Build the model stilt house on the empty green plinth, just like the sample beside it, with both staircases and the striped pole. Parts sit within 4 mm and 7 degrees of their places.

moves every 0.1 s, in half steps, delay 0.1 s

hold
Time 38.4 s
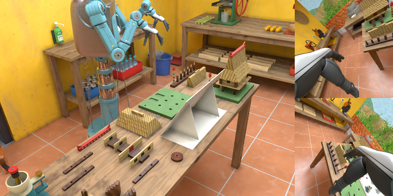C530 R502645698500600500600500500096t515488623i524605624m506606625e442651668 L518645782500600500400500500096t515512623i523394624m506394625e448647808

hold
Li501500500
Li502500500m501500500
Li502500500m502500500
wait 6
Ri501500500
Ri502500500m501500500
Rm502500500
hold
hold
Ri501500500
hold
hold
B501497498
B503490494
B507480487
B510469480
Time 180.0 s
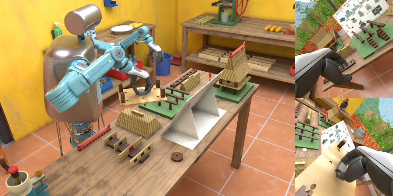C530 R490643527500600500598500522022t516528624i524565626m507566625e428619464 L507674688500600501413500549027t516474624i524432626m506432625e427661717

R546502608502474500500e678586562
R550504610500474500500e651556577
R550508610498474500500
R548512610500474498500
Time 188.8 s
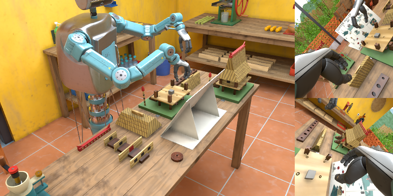C530 R542666601500600503589499546039t516520625i523574625m507573625e462641555 L555653680500600500441500581027t516474624i524432626m506432625e492638738

R482502487500490500500t500505500i500495500m500495500
R462506471500478500500t500511500i500490500m500490500
R447510456500468500500t500504499i500499500m500499500
R438512448500462500500t500511498i500495499m499495499
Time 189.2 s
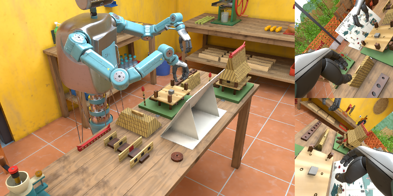C530 R537667597500600503584499554026t516526625i524567625m507567625e457643549 L555653680500600500441500581027t516474624i524432626m506432625e492638738

R434512446500460500500t499503500i500496500m500496500
R434514446500460500500t500504499i500497499m500497499
R432514445500460502500t501511497i499493499m500494498
R430514447500460502500t500499500i500501500m500500501
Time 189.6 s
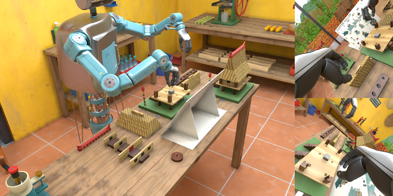C530 R524669586500600502565498576017t515532623i523564625m506564624e446644538 L555653680500600500441500581027t516474624i524432626m506432625e492638738

R430516445500458502500t500504499i500497500m500497500
R428518445500458500500t499494502i501502501m500502501
R431518443500460500500t500503500i500498500m500498499
R432522445500460502500t500495502i500501501m500502501
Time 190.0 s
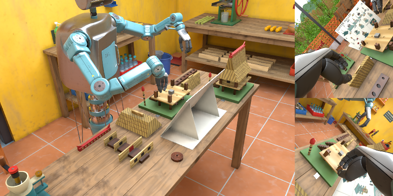C530 R509673575500600502541499591013t515534623i524563625m506562625e436644530 L555653680500600500441500581027t516474624i524432626m506432625e492638738

R432522445500460502500m500501501
R431522443500458502500
R431522441500458500500
R433524444500460500500
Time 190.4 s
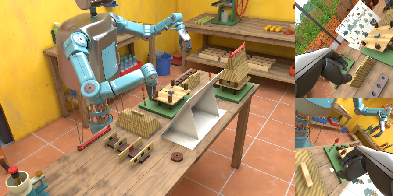C530 R495677563499600501512499599018t515530625i524563626m506563625e427643524 L555653680500600500441500581027t516474624i524432626m506432625e492638738

R434526446498460502500
R436524446498460502500
R434524446500460500500
R432526445500460500500
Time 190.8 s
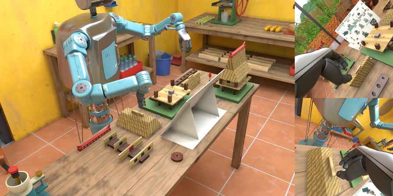C530 R481682552500600501483499599018t515530625i524563626m506563626e418641520 L555653680500600500441500581027t516474624i524432626m506432625e492638738

R432528447500460502500
R432528447498460502500
R434528448498460500500
R434528448500460500500
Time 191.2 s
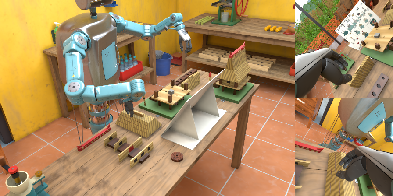C530 R466688541499600500456500590018t515530625i524563626m506563626e411638517 L555653680500600500441500581027t516474624i524432626m506432625e492638738

R432530445500460500500
R433532444500460500500
R436532446500462500500
R443530453500466500500
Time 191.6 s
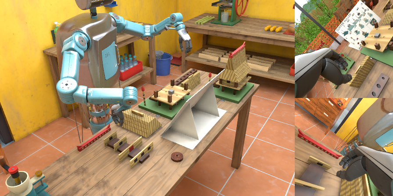C530 R452694529500600501432500573018t515530625i524563626m506563626e403634515 L555653680500600500441500581027t516474624i524432626m506432625e492638738

R457524466498474500500
R472516477498482500500
R486508489
R495502495
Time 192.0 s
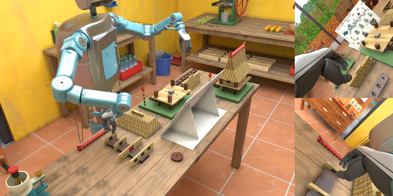C530 R444699523500600500421500561018t515530625i524563626m506563626e400632514 L555653680500600500441500581027t516474624i524432626m506432625e492638738

hold
hold
hold
R500520502500498500500
R497540504t500504500i500496500m500497500
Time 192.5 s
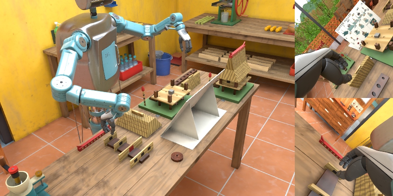C530 R444699522500600500421500561018t515530625i524563626m506563626e400632514 L555653680500600500441500581027t516474624i524432626m506432625e492638738

R499544504t500506500i500494500m500495500
R502534502t500506500i500494500m500494500
R502520500t500506500i500493500m500494500
R500508500t500505500i500493500m500494500
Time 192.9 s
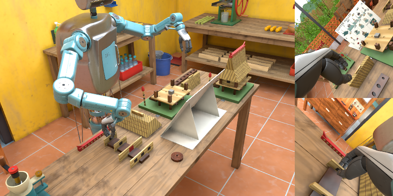C530 R444707523500600500420500560007t516536625i524557626m506558626e401636516 L555653680500600500441500581027t516474624i524432626m506432625e492638738

Rt499506499i500494499m500494499
Rt500504498i499496498m500498499
Rt501510497i499495498m500497498
Rt501515495i498493497m499496497
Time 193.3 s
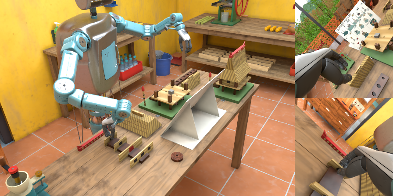C530 R444708523500600500420500560003t515537625i524554626m507555626e401636516 L555653680500600500441500581027t516474624i524432626m506432625e492638738

Rt501515495i498492497m499495497
Rm499494497
hold
R500484500
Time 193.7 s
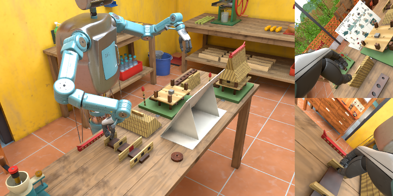C530 R444708523500600500420500560001t515538625i524554626m506555625e401636516 L555653680500600500441500581027t516474624i524432626m506432625e492638738

R502456500
R511428508500504500500
R522412524500512500500
R539418543500520500500e518478491
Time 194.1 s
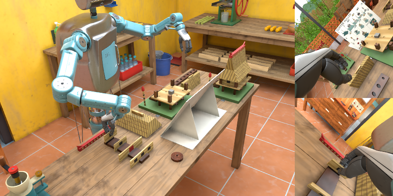C530 R445697524500600500421501562001t515538625i524554626m506555625e400631514 L555653680500600500441500581027t516474624i524432626m506432625e492638738

R558438561500526500500e537494498
R570456573502532502500e550514507
R575464582502534500500
R575468584502534500500
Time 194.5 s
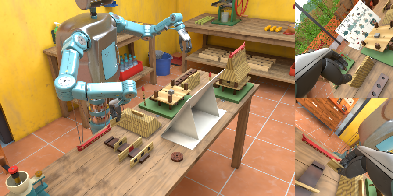C530 R457684537500600499435500576001t515538625i524554626m506555625e409632515 L555653680500600500441500581027t516474624i524432626m506432625e492638738

R575470582500534500500
R575472580500536500500
R577472581500536498500
R577474581502536498500
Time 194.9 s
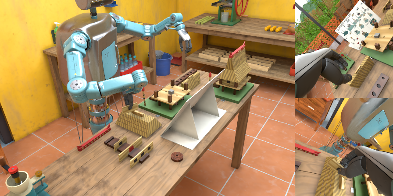C530 R473678554500600499456501590001t515538625i524554626m506555625e422638520 L555653680500600500441500581027t516474624i524432626m506432625e492638738

R575476580502536500500
R573478580500536500500
R573480580500536498500
R573482582500536498500
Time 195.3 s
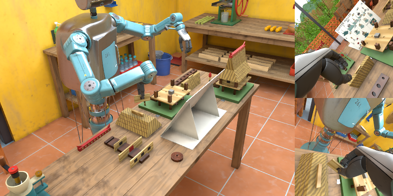C530 R489673571499600499481501598001t515538625i524554626m506555625e435641527 L555653680500600500441500581027t516474624i524432626m506432625e492638738

R573484580500536498500
R575486580500536498500
R575488582500536498500
R574492586500536498500
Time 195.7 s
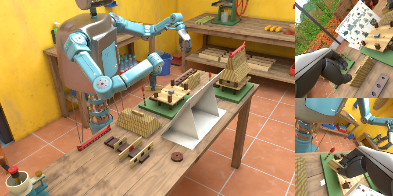C530 R505670588499600500506501600001t515538625i524554626m506555625e448642537 L555653680500600500441500581027t516474624i524432626m506432625e492638738

R574496586500536498500
R574498586500536498500
R577498583500536498500t503514495
R579498583500536498500
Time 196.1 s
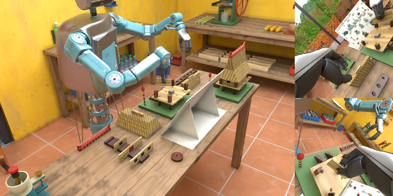C530 R521669606499600500532500595001t515538625i524554626m506555625e459641551 L555653680500600501441500581027t516474624i524432626m506432625e492638738

R579498583500536498500
R576504578500534498500
R569512571500532498500
R550524553498524498500
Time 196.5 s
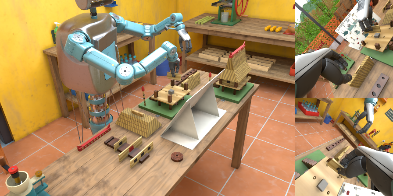C530 R537669623499600500554500584001t516539625i524554626m506555625e468637567 L555653680500600500441500581027t516474624i524432626m506432625e492638738

R528532527498512498500
R509532508
R502520498500502498500
hold
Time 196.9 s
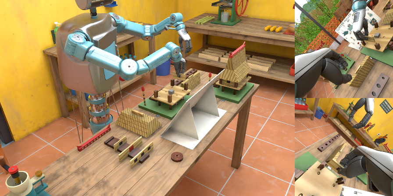C530 R542674629499600500561501579001t516539625i524554626m506555625e469638572 L555653680500600500441500581027t516474624i524432626m506432625e492638738

hold
hold
R498500500498500498500
R498502502495500493500
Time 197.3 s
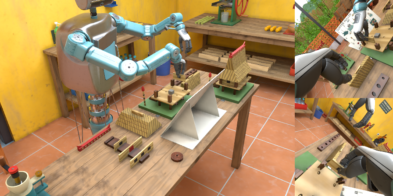C530 R542674629500600500561500579001t516539625i524554626m506555625e469638572 L555653680500600500441500581027t516474624i524432626m506432625e492638738

R500504502494502491500
R500504502495502493500i498491496m500495497e497500493
R500506502497502495500
R500506502498500498500
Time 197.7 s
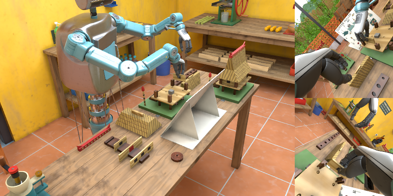C530 R542675629506600496562500578001t516539625i524554626m506555625e468639570 L555653680500600500441500581027t516474624i524432626m506432625e492637738

R500510502
R502510500
R500508500
R498502502
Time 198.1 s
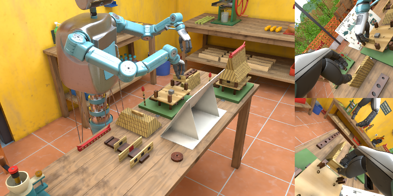C530 R542677629506600496562500579001t516539624i524554626m507555625e468640571 L555653680500600500441500581027t516474624i524432626m506432625e492638738

R498500502
hold
hold
R500500500498502500500
R498500502498504500500
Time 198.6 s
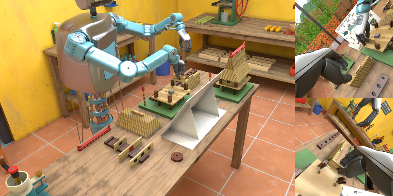C530 R542677629506600495562500578001t516539624i524554626m507555625e468640571 L555653680500600500441500581027t516474624i524432626m506432625e492638738

R497500504498504498500
R496502501498504498500
R498504500498504500500
R500506502
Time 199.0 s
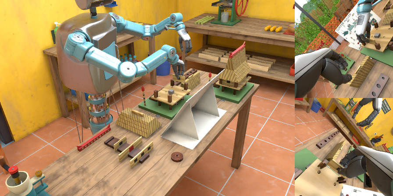C530 R541677629507600494565500576001t516539624i524554626m507555625e467641571 L555653680500600500441500581027t516474624i524432626m506432625e492638738

R502508500502500502500
R502510498503500505500
R505510495507500507500
R507510495506500509500
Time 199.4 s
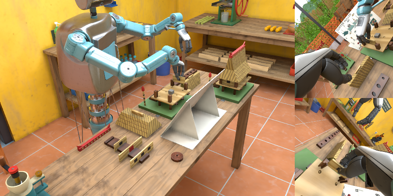C530 R542679629504600496565501576001t516539624i524554626m507555625e467641571 L555653680500600500441500581027t516474624i524432626m506432625e492638738

R505510497505500507500
R502510498
R500512500
R500512500
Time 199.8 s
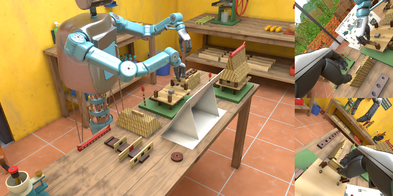C530 R542682629500600498565501576001t516539624i524554626m507555625e468641572 L555653680500600500441500581027t516474624i524432626m506432625e492638738

R500512500
R500512500
R500512500
R500512500
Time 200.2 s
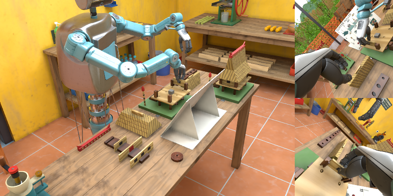C530 R542684629500600498565501576001t516539624i524554626m507555625e467642573 L555653680500600500441500581027t516474624i524432626m506432625e492638738

R500512500
R500510500
R500510500
R500510500
